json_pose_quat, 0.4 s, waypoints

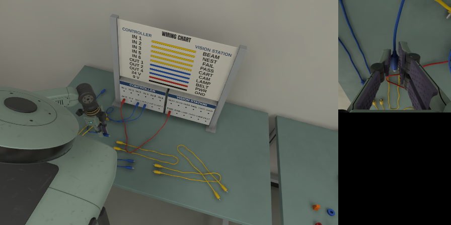R 508 38 80, 1 -18 -98, 100 2 0, 12. Base. Camera -104 -335 1041, 66 8 -75, 25 -96 12
{"arm": {"position": [0.508, 0.038, 0.080], "rotation": [0.064, 0.697, 0.712, -0.062], "gripper": 0.012}, "base": [0.000, 0.000, 0.000]}

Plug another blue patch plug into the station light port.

{"arm": {"position": [0.522, -0.006, 0.081], "rotation": [0.049, 0.840, 0.535, -0.076], "gripper": 0.000}}
